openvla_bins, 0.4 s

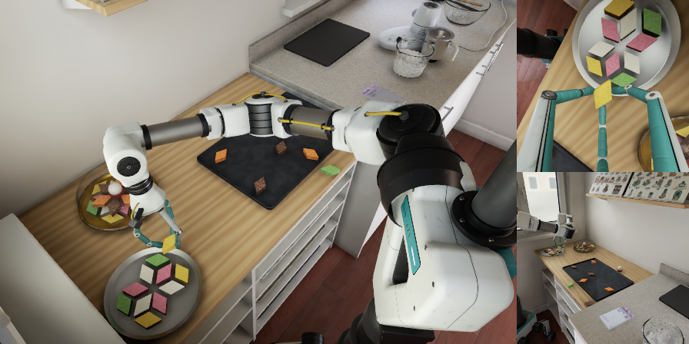R -234 182 958, 17 73 66, -81 -28 51, 36, tips 0 -25 199, 21 12 199, -21 11 199. Base. Camera 915, 0 -67 -74

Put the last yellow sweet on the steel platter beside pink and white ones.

75 159 118 125 129 122 30 128 128 128 128 128 128 128 128 128 128 128 128
